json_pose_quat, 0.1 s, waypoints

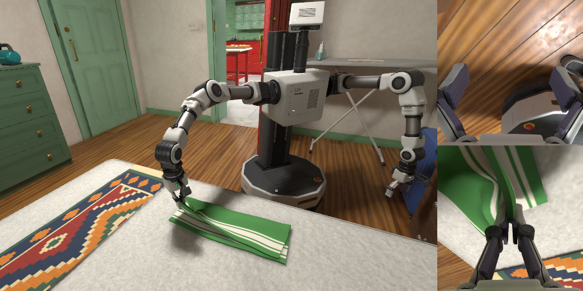R 450 -760 573, -3 8 -100, 28 -96 -9, 3. L 563 248 407, 0 0 -100, 0 -100 0, 96. Camera 1101 -828 1122, -85 29 -45, 33 94 -3
{"right": {"position": [0.450, -0.760, 0.573], "rotation": [0.042, -0.989, -0.141, 0.009], "gripper": 0.003}, "left": {"position": [0.563, 0.248, 0.407], "rotation": [0.001, -1.000, 0.000, 0.000], "gripper": 0.096}}

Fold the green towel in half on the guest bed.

{"right": {"position": [0.446, -0.762, 0.567], "rotation": [0.042, -0.973, -0.226, 0.014], "gripper": 0.000}, "left": {"position": [0.563, 0.249, 0.407]}}
